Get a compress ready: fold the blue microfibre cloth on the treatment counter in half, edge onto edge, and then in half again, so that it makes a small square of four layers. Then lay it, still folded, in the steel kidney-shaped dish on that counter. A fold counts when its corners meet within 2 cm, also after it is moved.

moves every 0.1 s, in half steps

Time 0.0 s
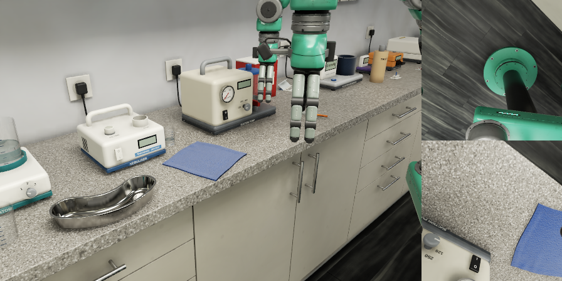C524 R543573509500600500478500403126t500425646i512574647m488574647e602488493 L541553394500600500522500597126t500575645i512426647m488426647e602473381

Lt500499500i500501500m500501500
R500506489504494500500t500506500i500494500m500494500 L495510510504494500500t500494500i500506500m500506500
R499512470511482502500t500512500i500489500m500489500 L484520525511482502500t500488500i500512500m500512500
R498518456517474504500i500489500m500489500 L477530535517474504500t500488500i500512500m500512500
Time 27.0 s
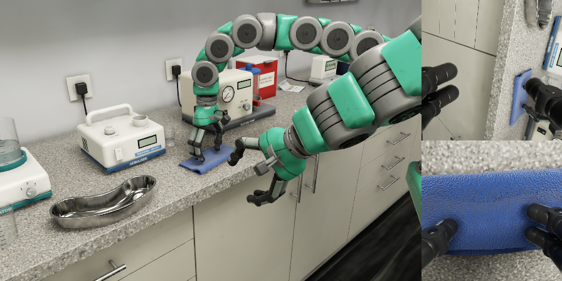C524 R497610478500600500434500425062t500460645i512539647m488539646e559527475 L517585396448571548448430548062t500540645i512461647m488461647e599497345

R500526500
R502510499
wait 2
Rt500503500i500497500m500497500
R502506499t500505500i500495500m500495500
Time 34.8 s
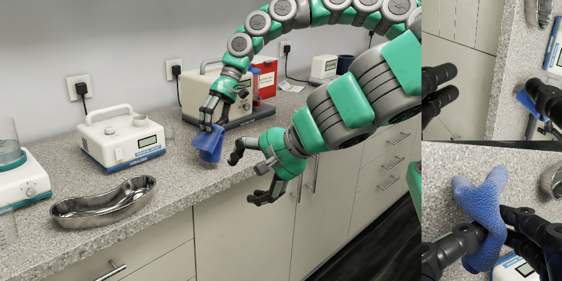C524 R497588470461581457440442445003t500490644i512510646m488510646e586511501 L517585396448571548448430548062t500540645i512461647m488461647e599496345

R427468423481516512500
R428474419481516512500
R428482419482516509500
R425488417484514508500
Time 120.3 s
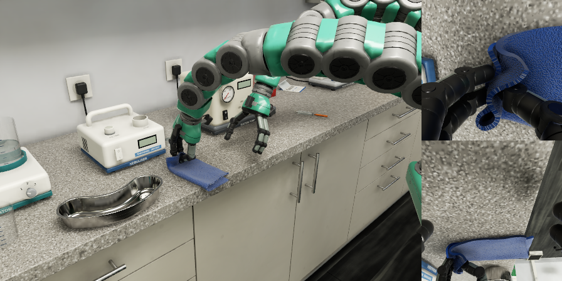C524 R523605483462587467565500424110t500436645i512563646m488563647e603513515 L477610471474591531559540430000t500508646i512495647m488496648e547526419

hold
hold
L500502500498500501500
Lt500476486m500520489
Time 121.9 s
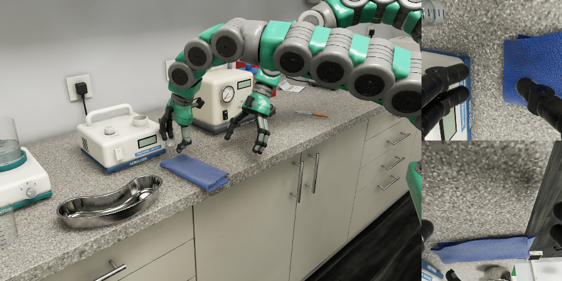C524 R523605483462587467565500424110t500436645i512563646m488563647e603513515 L472599477476593528560537429042t500531645i512472646m488471646e546529431

L517436478t500498500
L523442470
L517464478
hold
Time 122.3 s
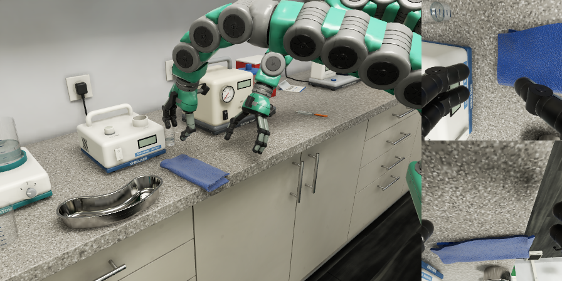C524 R523605483462587467565500424110t500436645i512563646m488563647e603513515 L476589473476593528560537429041t500530645i512472646m488471646e549520426

hold
hold
hold
L502496499499486496500t500503500i500496500m500497500
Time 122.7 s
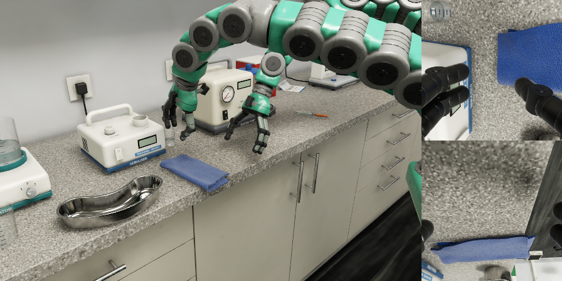C524 R523605483462587467565500424110t500436645i512563646m488563647e603513515 L476589473476593528561537430041t500530645i512472646m488471646e549520426

L503492497499472492500t500509500i500491500m500491500
L509492495499466492500t500514500i500486500m500486500
L512496491498464490500t500518500i500483500m500482500
L515498488498464490500t500519500i500481500m500481500e513502516
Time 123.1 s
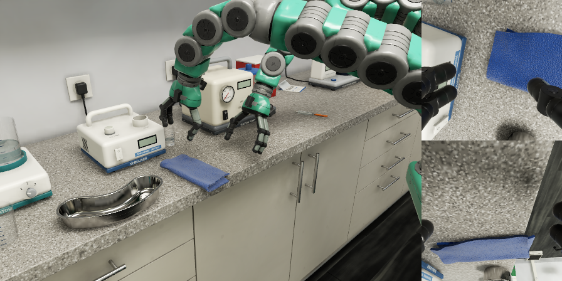C524 R523605483462587467565500424110t500436645i512563646m488563647e603513515 L478588471476595521579531447071t500545645i512457647m488457646e551519429

L516500485498464490500t500517500i500481500m500481500e513504512
L516502481499466492500t500517500i500481500m500482500e513500506
L520504479499466492500t500513500i500485500m500485500
L524508478498466490500t500509500
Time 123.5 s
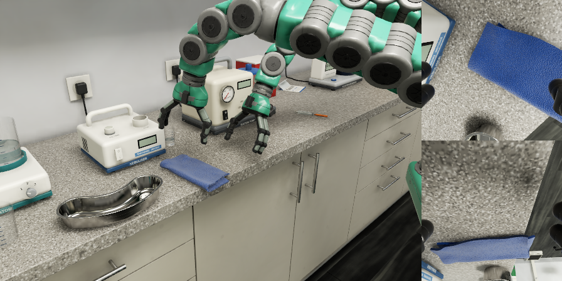C524 R523605483462587467565500424110t500436645i512563646m488563647e603513515 L481589467478596515591526468112t500564646i512435647m488436647e554519430

L524510478498464490500t500507500
L523514476498464490500t500504500
L525514475498466490500t500501500
L524516474498466490500
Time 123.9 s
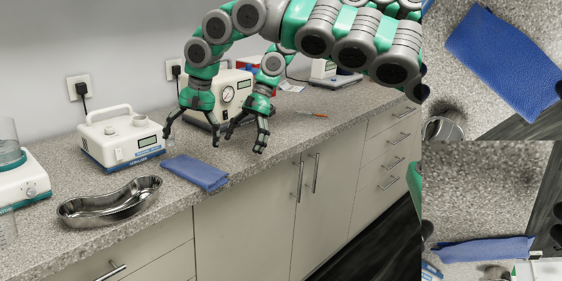C524 R523605483462587467565500424110t500436645i512563646m488563647e603513515 L487592462482598509598519492119t500569646i512433647m488433647e556519429

L525516475498466490500
L526518477498466490500
L525520475498464490500
L523522476498464490500e507516502
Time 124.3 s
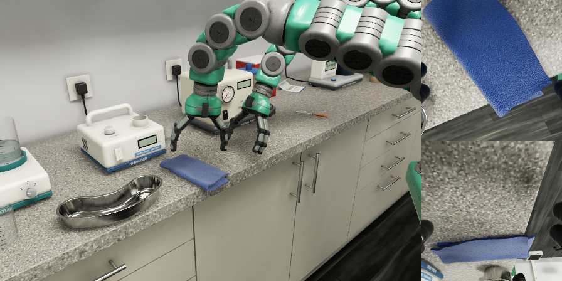C524 R523605483462587467565500424110t500436645i512563646m488563647e603513515 L492595457487599505598512517118t500568646i512433647m488433647e558520427

L522522479498466490500
L518522480498466490500e499512498
L517520483498466490500e493504492
L513520484498464490500e492508497
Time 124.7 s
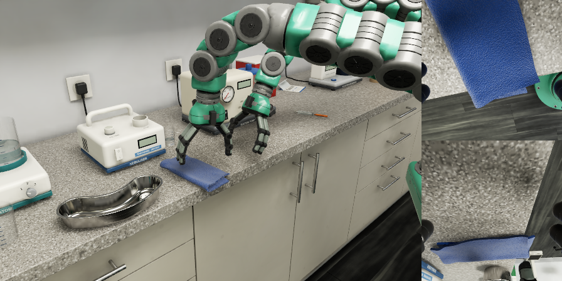C524 R523605483462587467565500424110t500436645i512563646m488563647e603513515 L496600453493600501591506541118t500568646i512433647m488433647e558522426

L510518487498464490500e490510502
L506518493499466492500e488512507
L505516496499468492500e490516513
L504508499500480494500
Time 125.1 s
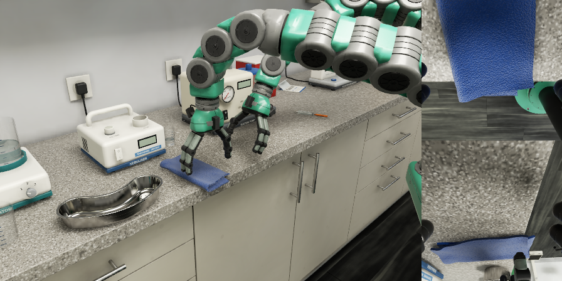C524 R523605483462587467565500424110t500436645i512563646m488563647e603513515 L497604451499600500579501562118t500568646i512433647m488433647e556524427

hold
L500500500
hold
L500502500500500500500
L500514500
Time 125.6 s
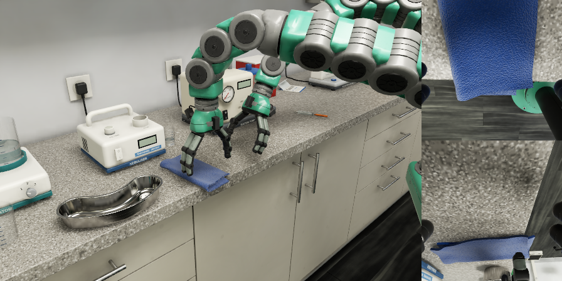C524 R523605483462587467565500424110t500436645i512563646m488563647e603513515 L497604451500600500578500562118t500568646i512433647m488433647e555525428

L498526501500498500500
L498532501
L500534500500498500500e491510488
L500534500e486502482
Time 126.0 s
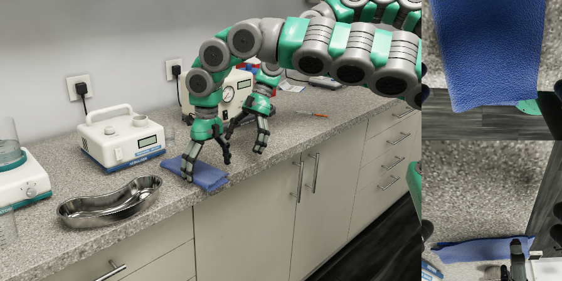C524 R523605483462587467565500424110t500436645i512563646m488563647e603513515 L497610451500600499577500563118t500568646i512433647m488433647e554528427

L498528501502498499500e488504485
L500518500
hold
hold
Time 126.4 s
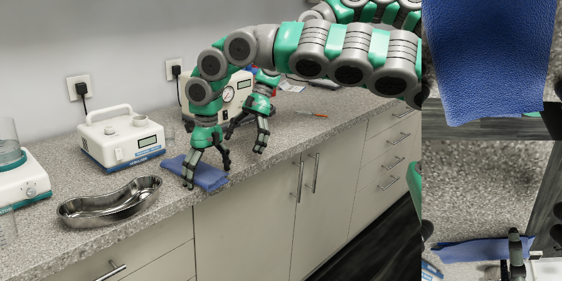C524 R523605484462587467565500424110t500436645i512563646m488563647e603513515 L497614451501600500577500564118t500568646i512433647m488433647e552529425

R500500500
Lt500497500i500502500m500503500
L497498499t500491500i500508500m500508500
L495498498499500503500t500488500i500511500m500512500
L496498495499502503500t500490500i500511500m500512500
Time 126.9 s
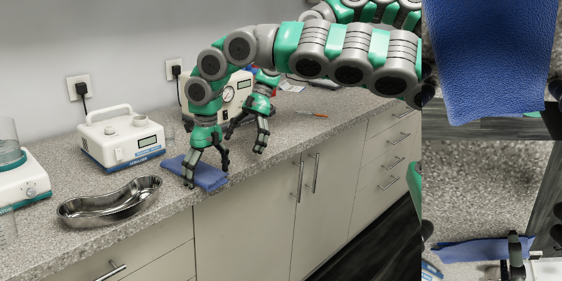C524 R523605484462587467565500424110t500436645i512563646m488563647e603513515 L497614451500600500577500564104t500560646i512440647m488440647e552528425

L498500494500504500500t500494500i500504500m500505500
L497500493500506500500t500496500i500504500m500504500
L497500493500508500500t500502501i500503500m500504500
L497500493500510500500t500492501i500513500m500513500
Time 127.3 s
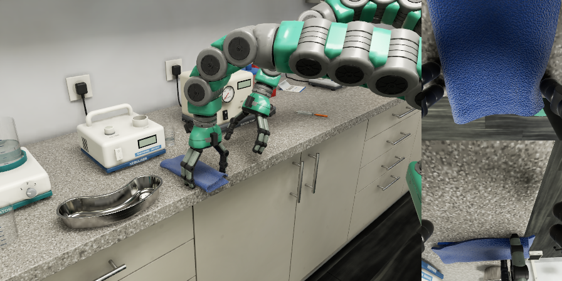C524 R523605484462587467565500424110t500436645i512563646m488563647e603513515 L496613449500600500579501561091t500555646i512446647m488447647e552528424

L498500494500510500500t500480500i500521499m500521499
L500500494500510500500t500498499i500499500m500498500
L499500492500510500500t500496499i500503500m500504500
L499500492500512500500t500493498i500506499m500507499
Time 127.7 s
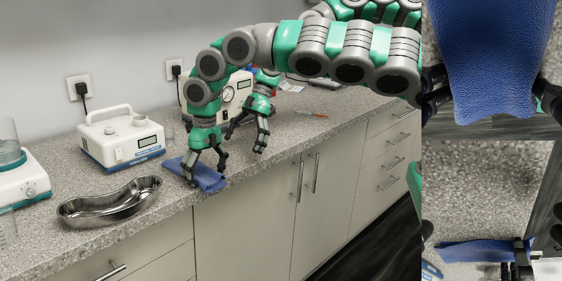C524 R523605484462587467565500424110t500436645i512563646m488563647e603513515 L496613448500600500584501555075t500547646i512455647m488456647e551527422

L498500494500512500500t500492499i500508499m500509499
L499500496t500495500
Lt500496500i500505500m500505500
Lt500497500
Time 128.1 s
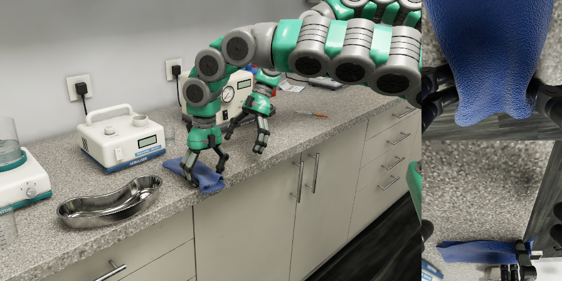C524 R523605484462587467565500424110t500436645i512563646m488563647e603513515 L496613447500600500586501550059t500539645i512463646m488465646e551527421

Lt500498500i500503500
Lt500499500i500502500m500503500
Li500502500
Li500501500
L497502499t500505501i500495501m500494501
L495502498t500516501i500483501m500481502
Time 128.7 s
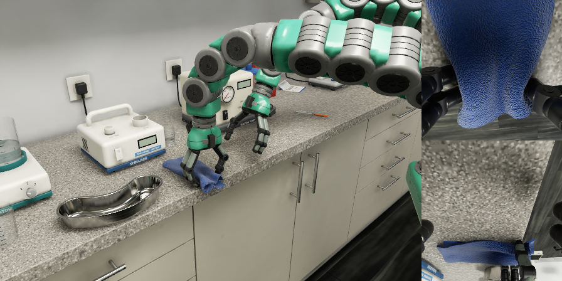C524 R523605484462587467565500424110t500436645i512563646m488563647e603513515 L495613447500600500586501550054t500538646i512466646m488469646e551527421

L494500496t500520500i500475500m500472500
L494500496t500519499i500477499m500475499
L494502496i500486499m500480498
L495502498m500493499
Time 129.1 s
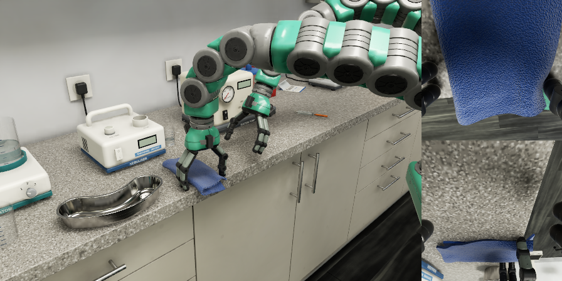C524 R523605484462587467565500424110t500436645i512563646m488563647e603513515 L494613446499600500586501551098t500558646i512443647m488443647e550527422

L495500498i500499500m500499500
L495500498
L494500496
L494500496
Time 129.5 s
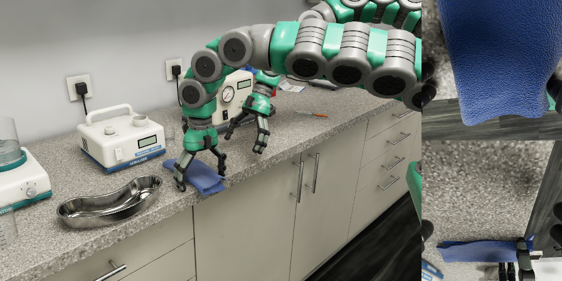C524 R523605484462587467565500424110t500436645i512563646m488563647e603513515 L493613446500600500586500550104t500561645i512440647m488439647e549528422

L494500496
L494500496
L494500496
L495500498
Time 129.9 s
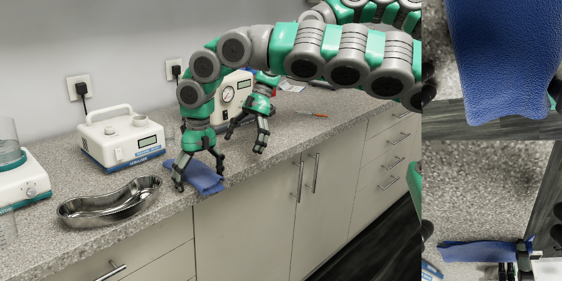C524 R523605484462587467565500424110t500436645i512563646m488563647e603513515 L492613445500600500586500550104t500561645i512440647m488439647e549529422

L495500498
L495500498
hold
hold
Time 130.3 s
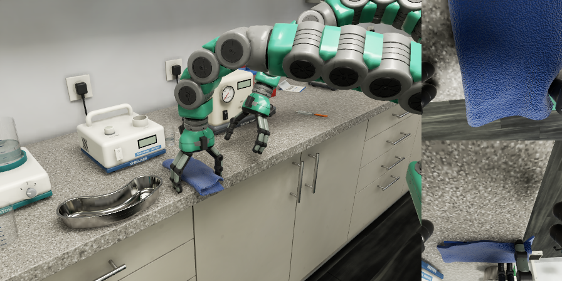C524 R523605484462587467565500424110t500436645i512563646m488563647e603513515 L491614444500600500586501550104t500561645i512440647m488439647e548529423

hold
L500480500t500493500i500505500m500506500
L503458501t500488500i500511500m500511500
L506446500t500488500i500512500m500512500
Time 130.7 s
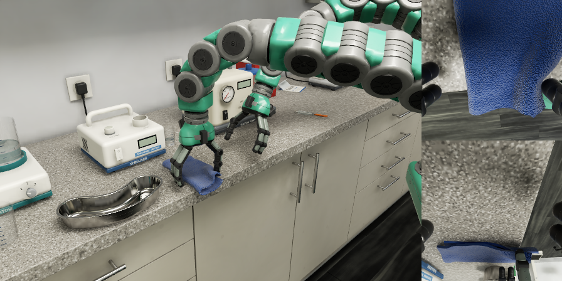C524 R523605484462587467565500424110t500436645i512563646m488563647e603513515 L491608444499600500586501550090t500553645i512447647m488446647e549527422

L508450499502498499500t500492500i500512500m500512500
L509466495506490498500t500496500i500512500m500512500
L509480490512478498500t500497500i500512500m500512500
L510488487516472496500t500495500i500512500m500512500
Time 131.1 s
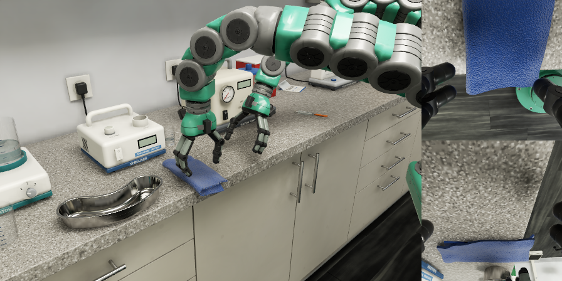C524 R523605484462587467565500424110t500436645i512563646m488563647e603513515 L493602443500600504582498557072t500548645i512459647m488458647e551522418

L511490489518468497500t500492500i500505500m500505500
L512496487516468496500t500491500i500505500m500505500e503484430
L512496487518468497500t500490500
L513496484518466497500t500496499i500506499m500506499
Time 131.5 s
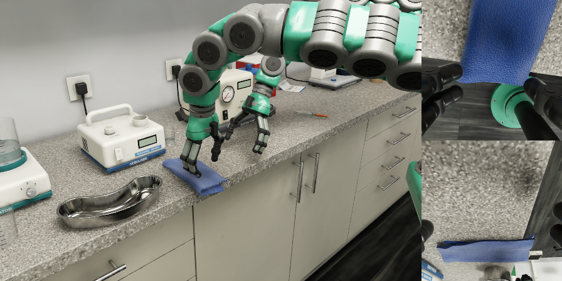C524 R523605484462587467565500424110t500436645i512563646m488563647e603513515 L496600441500598518565487575054t500537645i512466647m488466647e552519404

R500500500 L512496487518466497500t500499500i500501500m500502500e505486419
L514496486518468495500t500498500i500502500m500502500e503482419
L515496483518468495500t500490499i500506499m500506499e506484421
R500500500 L515498483518468497500t500498500i500499500m500499500
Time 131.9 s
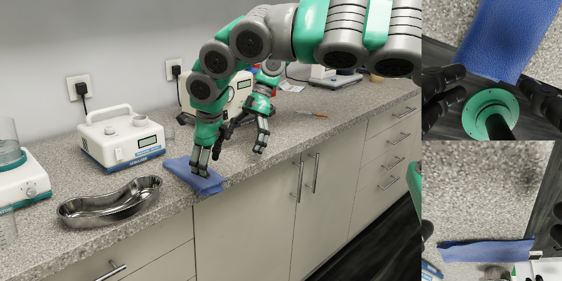C524 R523605484462587467565500424110t500436645i512563646m488563647e603513515 L498599438496595529545475586044t500532645i512471646m488470646e553516388

L514500486518468497500
L514502486520468497500t500503501e513496435
L512502487520468497500e515496439
L514506486518468495500
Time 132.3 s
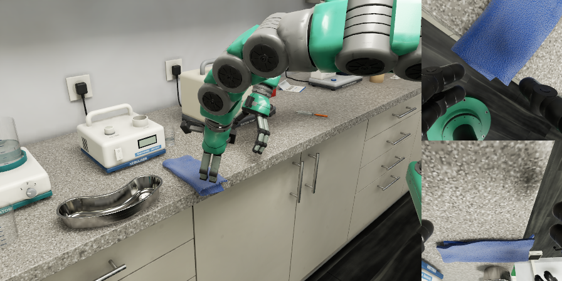C524 R523605484462587467565500424110t500436645i512563646m488563647e603513515 L501599436490591540523463590050t500534646i512467646m488467646e556515374

L513506489518468497500
L511508489518468497500
L513508489518468497500
L511510489518468497500
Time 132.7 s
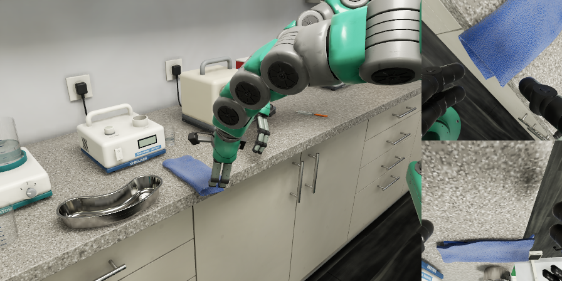C524 R523605483462587467565500424110t500436645i512563646m488563647e603513515 L503601434481586548502452588050t500534646i512467646m488467646e560516364

L512510491520468497500
L509510490520468497500
L512514491518468495500
L512514493518468495500
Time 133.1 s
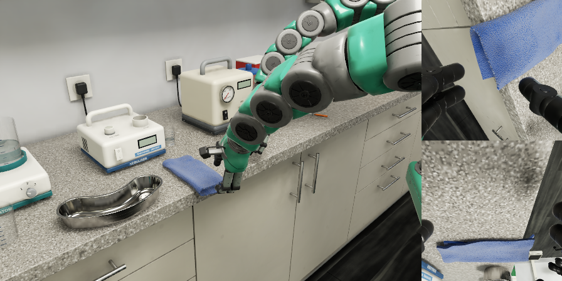C524 R523605484462587467565500424110t500436645i512563646m488563647e603513515 L505604433471580553480441578050t500534646i512467646m488467646e564516358

L512512493518468497500
L512512493518468497500
L510514492518468497500
L512514493518468497500
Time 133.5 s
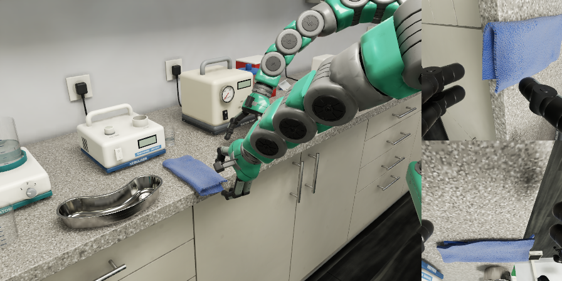C524 R523605483462587467565500424110t500436645i512563646m488563647e603513515 L508606431460573555462432563050t500534646i512467646m488467646e569515357

L512512491516470498500
L509510495510480498500
hold
L500500500
